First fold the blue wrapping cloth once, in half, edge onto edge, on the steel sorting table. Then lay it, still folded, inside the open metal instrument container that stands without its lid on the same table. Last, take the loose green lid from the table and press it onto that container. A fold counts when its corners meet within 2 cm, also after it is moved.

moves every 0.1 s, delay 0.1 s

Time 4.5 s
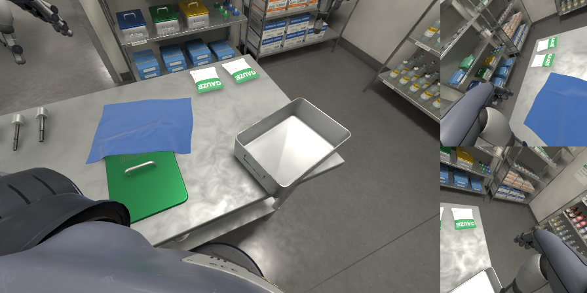C556 R555544364500600500538500592096t515488623i521606624m504606625r487607622l472604602e597524285 L409554355500600500462500408096t515512623i521394624m504394625r487393622l472396602e372560283

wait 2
L501502500500501500500
L501504501
L501508502499502500500
L502511503499504500500e502506503
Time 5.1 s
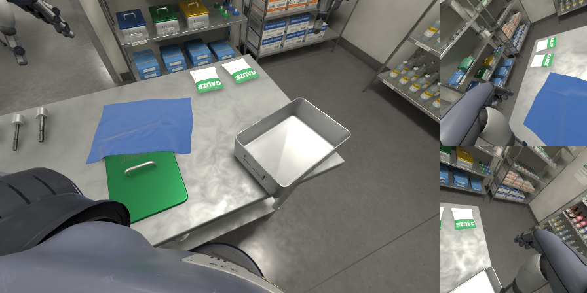C556 R555544364500600500538500592096t515488623i521606624m504606625r487607622l472604602e596524285 L409555356500600500460500408096t515512623i521394624m504394625r487393622l472396602e372560283

L504514504498505499500e503509505
L506516505498506499500e503510504
L508519505499508499500e503510503
R501500499 L509521505499509499500e503513502
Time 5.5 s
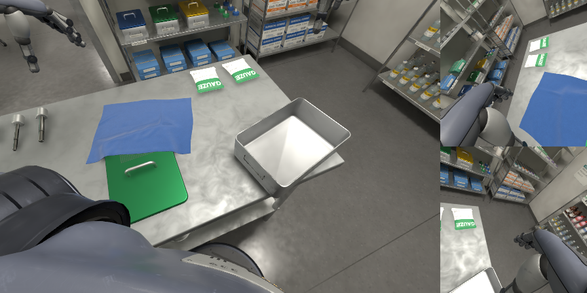C556 R555544364500600500538500592096t515488623i521606624m504606625r487607622l472604602e596525285 L411562358501600497453498412096t515512623i521394624m504394625r487393622l472396602e373564284

L511523506498509499500e504513505
L515524507498510499500e505513507
L518526508499512498500e506514507
L521527508499513498500e508515510
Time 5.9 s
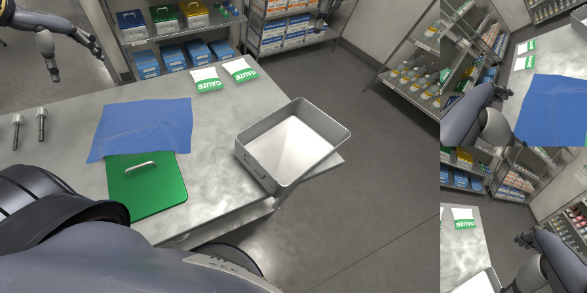C556 R555544364500600500538500592096t515488623i521606624m504606625r487607622l472604602e597524285 L417571360501600494440496420096t515512623i521394624m504394625r487393622l472396602e375568286

L524527508499514498500e509515512
R500500500 L527526507500514498500e509514512
L530525507501515498500e510514512
L532524506501516498500e511513514
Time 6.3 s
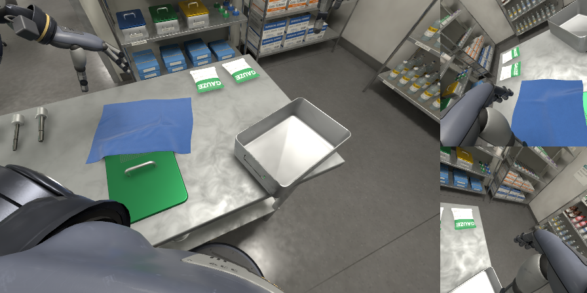C556 R555544364500600500538500592096t515488623i521606624m504606625r487607622l472604602e597524285 L428583363503600493425497434096t515512623i521394624m504394625r487393622l472396602e379574291

L533522505501516499500e512512515
L534521504501515499500e512510516
L534519504502515499500e512509516
L533517503502515499500
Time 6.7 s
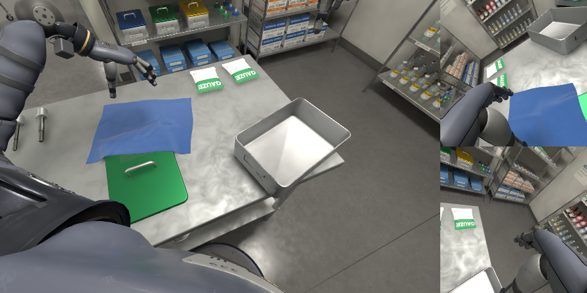C556 R555544364500600500538500592096t515488623i521606624m504606625r487607622l472604602e597524285 L442593366503600494412499453096t515512623i521394624m504394625r487393622l472396602e384579297

L532514501503514499500
L530512501503513499500e511504513
L528511500502512499500e510502513
L524509499502511500500e509500512
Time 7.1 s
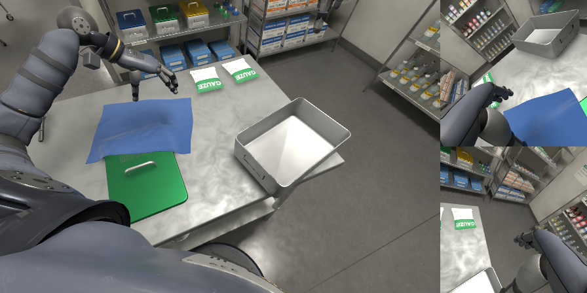C556 R555544364500600500538500592096t515488623i521606624m504606625r487607622l472604602e596524285 L455599366502600497404501473096t515512623i521394624m504394625r487393622l472396602e389581304

L521508499502510500500e508501510
L517506499502508500500e506500508
L513505499502506500500e505500506
L509503499501504500500e503499504
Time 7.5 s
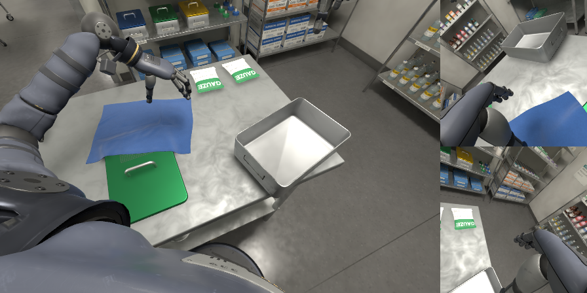C556 R555544364500600500538500592096t515488623i521606624m504606625r487607622l472604602e596524285 L464602366502600499401501486096t515512623i521394624m504394625r487393622l472396602e392581308

L506501500501502500500e502499503
hold
hold
hold
R498501500500504504500t500506501i500494501m500493500r500493500l500495503 L500503499t500494501i500506501m500507500r500507500l500505503
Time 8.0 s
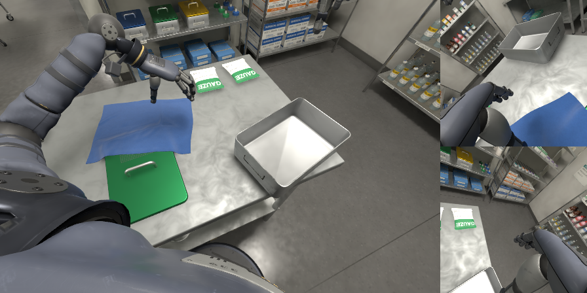C556 R555544364500600500538500592096t515488623i521606624m504606625r487607622l472604602e597525285 L466603366501600500401501489096t515512623i521394624m504394625r487393622l472396602e393581310

R495504500500508508500t500512501i500488501m500488500r500488500l500491505 L500506499t500489501i500512501m500512500r500512500l500509505
R491507500500512512500t500512501i500486501m500488500r500488500l501491504 L500507500500501500500t500488501i500514501m500512500r500512500l501509504
R488509499500516516500t500512500i500489500m500488500r500488500l501490504 L500507500t500488500i500511500m500512500r500512500l501510504
R486510499500521519500t500512500i500489500m500488500r500488500l500492503 L500507500t500488500i500511500m500512500r500512500l500508503
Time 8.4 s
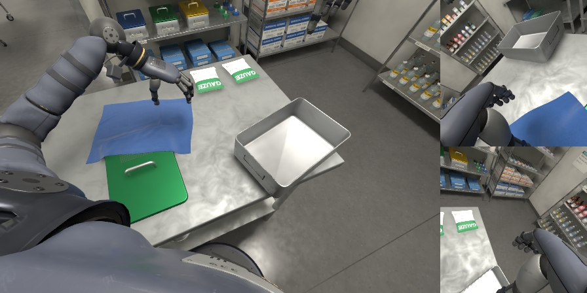C556 R552546364490599501548504588080t515499624i521593626m504595625r488595622l472596607e596526286 L466605366501600500401502490081t515502624i521407626m504405625r488404622l472404607e393582309

R486510499499524522500t500512500i500489500m500488500r500488500l500486502 L500506500t500488500i500511500m500512500r500512500l500513502
R486510500498526523500t500512500i500489500m500488500r500488500l500487500e500509502 L500506500t500488500i500511500m500512500r500512500l500513500
R487511499497527523500t500502500i500499500m500499500r500495500l500495499e501506501 L500506499t500499500i500500499m500501500r500506500l500506499
R488510499497527521500t501514498i500493499m500496499r500495500l500497500 L500507499t500491499i500504499m500502499r500505500l500503500
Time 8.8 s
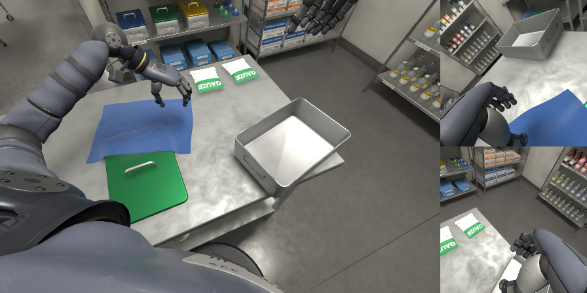C556 R545550364461592508570524567051t515514625i521579626m504580625r488580622l473580610e596531287 L466607366502600500401502490051t515487625i521421626m504420625r488420622l473420610e393583309

R490510499496527521500t500503500i500496500m500496500 L500506499t500499500i500504500m500504500
R491510498495528520500t500502500l500498500 L500506500t500496500m500505500l500502500
R493510498494528520500t500508499i500495499m500498500e501506501 L500506500t500497500i500501500m500501500
R494509498493528519500t500499500i500500499m500499500e503503499 L501507500t501482497i500508499m500503499
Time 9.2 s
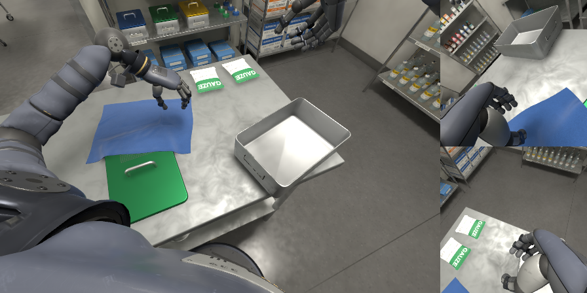C556 R540554364441577524579550534040t515520624i521574626m504575625r488575622l473577609e597536288 L466610366502600500401502490043t515483624i521425625m504424625r488425622l473423609e393584308

R495509497492529519500i500501500e502505500 L500506499t500499500i500501500m500501500
R495510496491529518500 L500504499
R497511495490529517500
R497510495489529516500 L500499501500500499500i500498500
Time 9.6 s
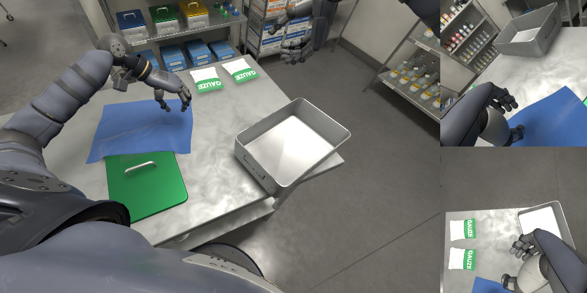C556 R537557364436563543568573495040t515520624i521574625m504574625r488575622l472577609e598538288 L466613366502600500401502490036t515477624i521427625m504426625r488425622l472423609e393584307

R498511494489529515500 Li500499500
R498512493488529514500 Lt500501500
R498512492487530514500 L500500499
R499511491486530513500
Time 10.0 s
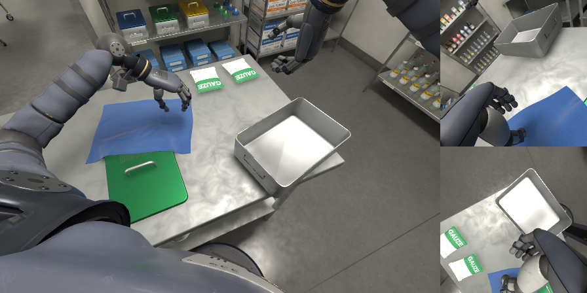C556 R536562362444558560540582458040t515519624i521574625m504574625r488575622l472577609e598543288 L466612366502600500401502490040t515480624i521426625m504425625r488425622l472423609e393585307

R499512490486529513500
R499512489485529512500
R499512488484529511500
R499511487483529510500
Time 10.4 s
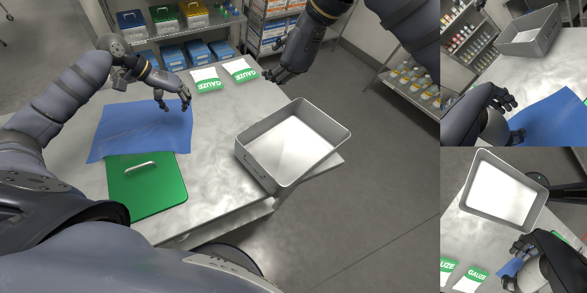C556 R536567358461562568500574433040t515519624i521574625m504574625r488575622l472577609e598548288 L466612366502600500401502490040t515481624i521426625m504425625r488425622l472423609e393584307

R499511486482528509500
R499511485481528509500
R498510484481528508500
R498510483481528507500
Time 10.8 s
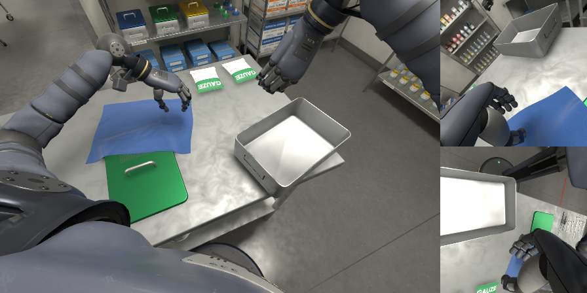C556 R536572352480575563460552425040t515519624i521574625m504574625r488575622l472577609e599551288 L466612366502600500401502490040t515481624i521426625m504425625r488425622l472423609e393584307

R498509483480528507500
R497508482479527506500
R497507482478527505500
R496506482477526504500
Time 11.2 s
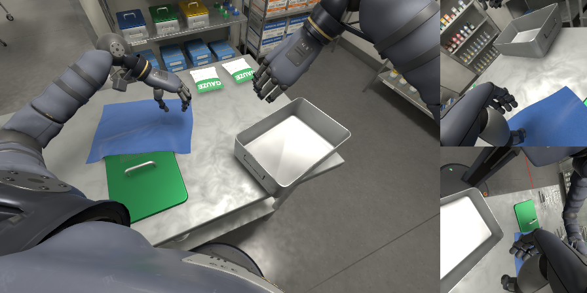C556 R536577344494590543427525437040t515519624i521574625m504574625r488575622l472577609e600555286 L466612366502600500401502490040t515481624i521426625m504425625r488425622l472423609e393584307

R496505482478525504500
R497503484480522503500e502508498
R497502487483518502500e501509498
R498502491487513501500e501507498
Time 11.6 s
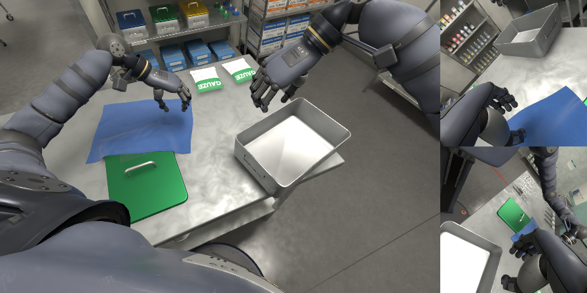C556 R534580336499599514407504463040t515519624i521574625m504574625r488575622l472577609e602558285 L466612366502600500401502490040t515481624i521426625m504425625r488425622l472423609e393585307

R499502494491509501500e502504498
R499500497495505501500e503499498
R500500498
hold
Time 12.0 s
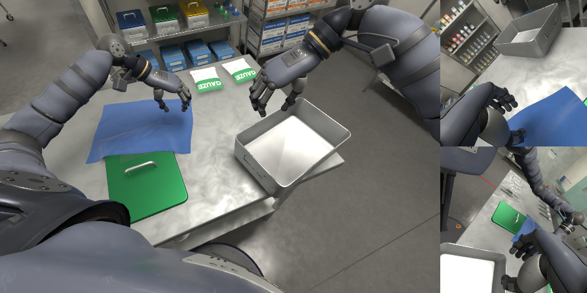C556 R533580332498600500403498477040t515519624i521574625m504574625r488575622l472577609e603560284 L466613366502600500401502490040t515481624i521426625m504425625r488425622l472423609e393585307

hold
L501509500
L501519501
L501527501
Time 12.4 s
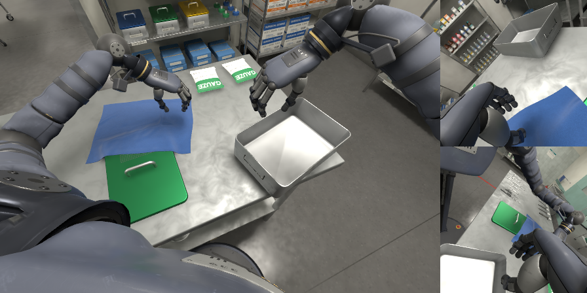C556 R533580332498600500403498477040t515519624i521574625m504574625r488575622l472577609e603559284 L466614366502600500401502490040t515481624i521426625m504425625r488425622l472423609e393585307

L501527501500499500500
L501523501
L500518500
L500514500
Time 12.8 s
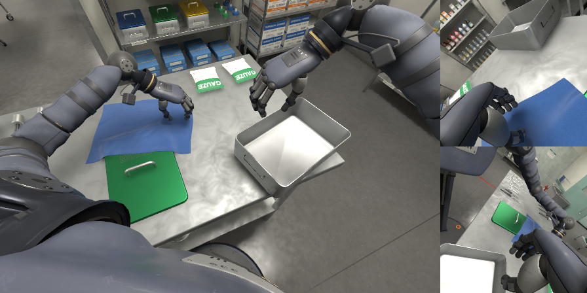C556 R533580332498600500403498477040t515519624i521574625m504574625r488575622l472577609e603559284 L466625366503600500401503489040t515481624i521426625m504425625r488425622l472423609e394589305

L501512499
L501507500
L500503500
hold
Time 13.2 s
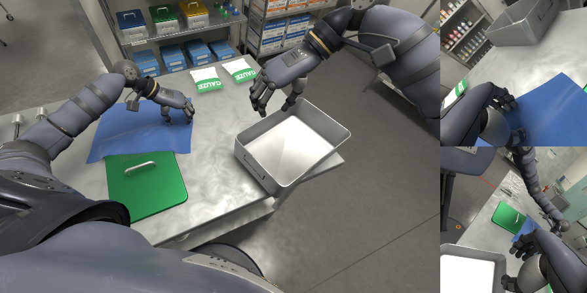C556 R533580332498600500403498477040t515519624i521574625m504574625r488575622l472577609e603559284 L466630366503600500401503489040t515481624i521426625m504425625r488425622l472423609e395591304

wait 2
L500501500
L500502500
L500504500
hold
L500505500
hold
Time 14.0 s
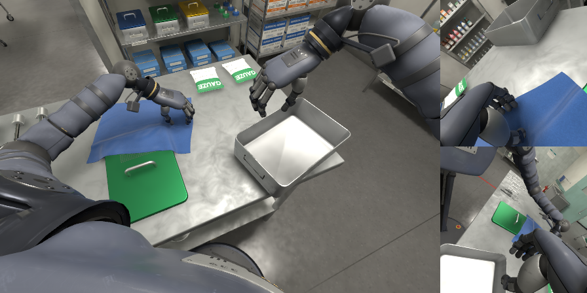C556 R533580332498600500403498477040t515519624i521574625m504574625r488575622l472577609e603560285 L466630367502600501401502489040t515481624i521426625m504425625r488425622l472423609e395591304

hold
Lt500500501
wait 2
L504505499
L512505497t500501500
L519505496
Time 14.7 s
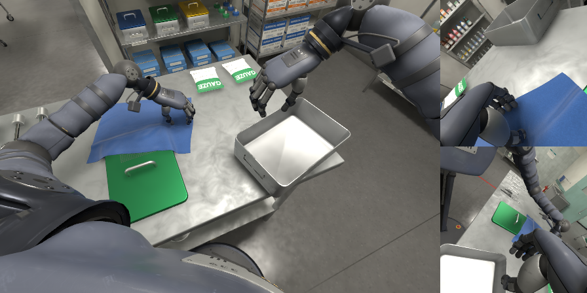C556 R533580332498600500403498477040t515519624i521574625m504574625r488575622l472577609e603560285 L467630366502600501401502489042t514483625i521426625m504425625r488425622l472423609e395591305

L522505496t502497500
R500500501 L523505496t502495500
L523505497t502493499i500501500r500506500l500505500
L524505499499498499500t502488499i500504500m500502500
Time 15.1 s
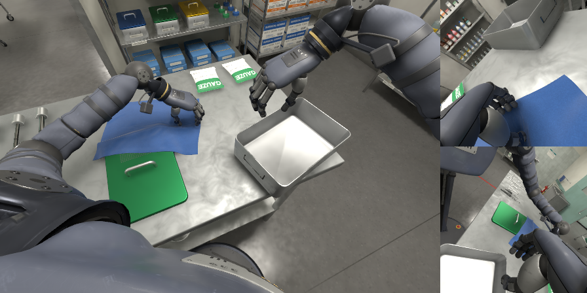C556 R533580332498600500403498477040t515519624i521574625m504574625r488575622l472577609e603560285 L476630365501600501401501489044t513485625i521426625m504425625r488425622l472423609e399594307

L523504502499497499500t502484497i500506499m500503499l500504500
L523504504500497499500t502487498i500505499m500503499r500502500l500502500
L522504506500497499500t501495499m500503500r500503500l500503500
L522503507500496499500t500501501i500499501r500503500l500504500
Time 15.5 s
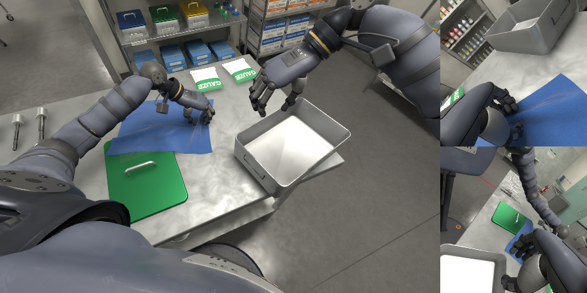C556 R533580332498600500403498477040t515519624i521574625m504574625r488575622l472577609e603559284 L485630366502600500401502485024t515470622i521433624m504429624r488431622l472429609e405597310

L521504508500496500500t500503501r500503500
L520504509500496500500t500503501r500502500l500503500
L520505510500496500500r500502500
L520505511500495500500t500501501
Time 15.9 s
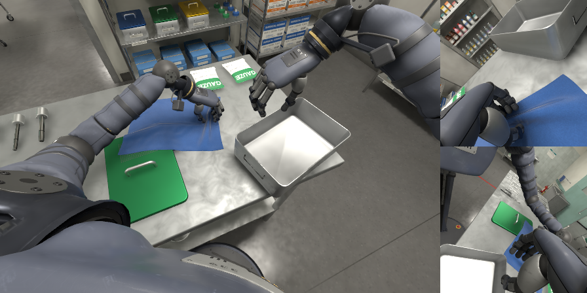C556 R533580332498600500403498477040t515519624i521574625m504574625r488575622l472577609e603559285 L494630369502600501402502480028t515474623i521433625m504430625r488435622l472433609e412599314

L518505511500496500500t500501501
L513505508499497500500
L507505504
hold
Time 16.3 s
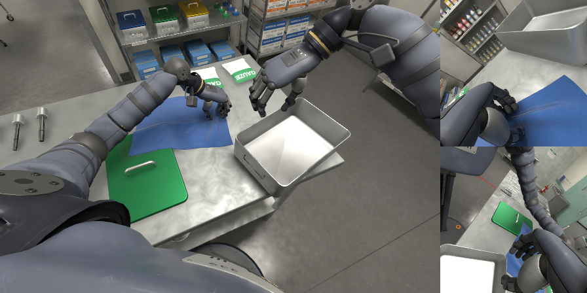C556 R533580332498600500403498477040t515519624i521574625m504574625r488575622l472577609e603559285 L500630373501600500403501475031t515477624i521432625m504430625r488436622l472434609e419600317

L501506500500500499500
hold
hold
R489505504500501500500 L500495500
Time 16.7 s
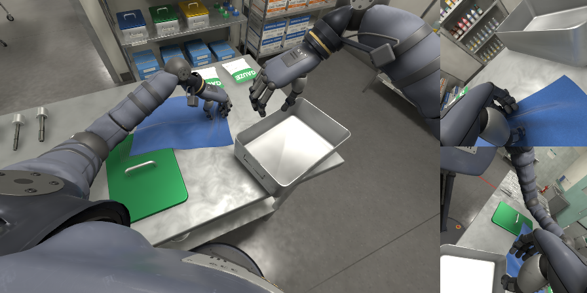C556 R533580332498600500403498477040t515519624i521574625m504574625r488575622l472577609e603560285 L500630373501600500403501474031t515477624i521432625m504430625r488436622l472434609e420600318

R476509505500502500500 L499483501
R465513506500503500500 L492471507500501499500m500501501r500501500l500501500
R460514506500504500500 L483468512500502499500t500505500i500494501m500495501r500490500l500489500
R457514506500504500500 L472475518501503500500m500495500
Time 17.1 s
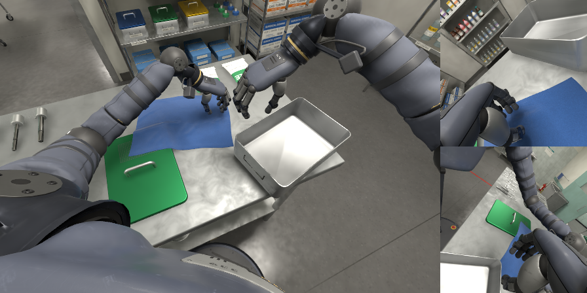C556 R522584334498600499402498480040t515519624i521574625m504574625r488575622l472577609e598560287 L498622375502600500403502475030t515476624i521432625m504430625r488436622l472434609e419598319

R457515506500503500500 L465486524500504500500i500495500
R458516507500503500500 L462491527500504500500r500497500
R459518507501504500500 L461492528500505500500
R460519506 L461492527500505500500
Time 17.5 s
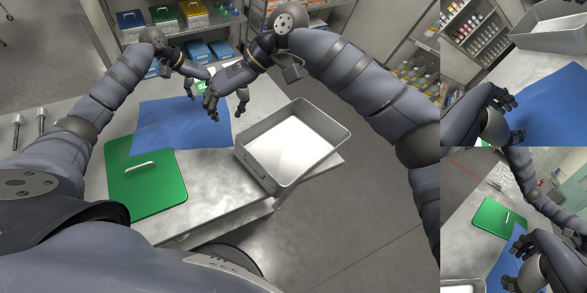C556 R504591337498600499401498485040t515519624i521574625m504574625r488575622l472577609e586562293 L484615385502600500402502481040t515481624i521426625m504426625r488425622l472423609e415591322

R461520505e474493509 L463492526500504500500
R462522505500501500500e475484509 L470494521500503500500
R464524506e474482508 L477495516500503500500
R464526506e468492507 L488497508
